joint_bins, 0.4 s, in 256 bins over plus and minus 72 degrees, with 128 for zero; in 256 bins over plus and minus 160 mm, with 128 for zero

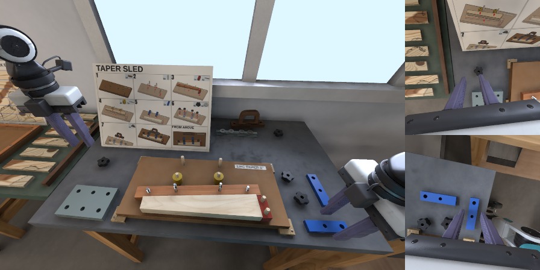R joints 125 82 -126 139 -88 85 -35, 294 -310 33, 0 0 -100, -100 -1 0, 44. L joints 121 61 -117 93 104 -90 32, 469 379 113, 0 0 -100, 5 -100 0, 35. Torso joints 324. Base. Camera 153 3 440, 74 3 -67, 3 -100 0

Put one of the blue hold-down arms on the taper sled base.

123 127 125 128 122 123 130 9 128 128 128 128 128 128 128 70 128 128 128 128
